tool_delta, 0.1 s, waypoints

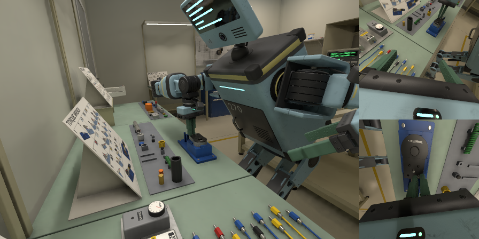R 35 285 756, 0 100 1, -80 0 -60, 7. L 253 173 351, -57 58 59, 72 0 69, 110. Base. Camera 368, -2 28 96, 100 6 0

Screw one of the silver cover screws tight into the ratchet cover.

R501496500500500580493 L501500500499500499500 B500500500
